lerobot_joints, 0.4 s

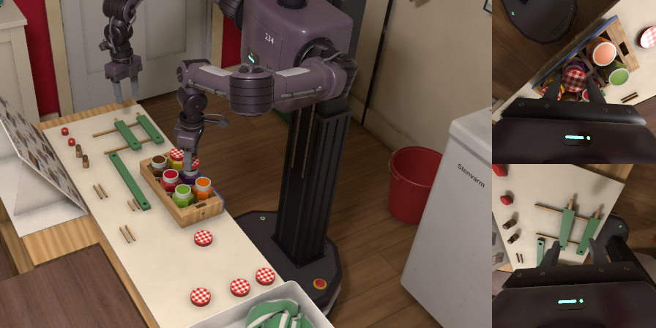R joints 119 78 -127 116 -74 10 17, 395 -329 138, 0 17 -98, -94 -34 -6, 55. L joints 105 15 -112 115 -68 5 145, 359 16 123, 0 0 -100, 69 72 0, 48. Torso joints 692. Base. Camera 1030 1237 1280, -44 -63 -64, -85 53 7
{"right_j1.pos": 119.1, "right_j2.pos": 77.6, "right_j3.pos": -127.2, "right_j4.pos": 115.6, "right_j5.pos": -73.8, "right_j6.pos": 9.8, "right_j7.pos": 16.7, "right_grip.pos": 50, "left_j1.pos": 105.2, "left_j2.pos": 15.2, "left_j3.pos": -111.8, "left_j4.pos": 115.4, "left_j5.pos": -67.7, "left_j6.pos": 5.5, "left_j7.pos": 144.7, "left_grip.pos": 43, "t1.pos": 692.1, "forward.pos": 0.0, "left.pos": 0.0, "turn_left.pos": 0.0}

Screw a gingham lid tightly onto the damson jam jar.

{"right_j1.pos": 119.1, "right_j2.pos": 77.6, "right_j3.pos": -127.2, "right_j4.pos": 115.6, "right_j5.pos": -73.8, "right_j6.pos": 9.8, "right_j7.pos": 16.7, "right_grip.pos": 50, "left_j1.pos": 103.3, "left_j2.pos": 14.4, "left_j3.pos": -113.1, "left_j4.pos": 113.8, "left_j5.pos": -67.0, "left_j6.pos": 4.4, "left_j7.pos": 143.9, "left_grip.pos": 34, "t1.pos": 692.1, "forward.pos": 0.1, "left.pos": 0.0, "turn_left.pos": 0.0}
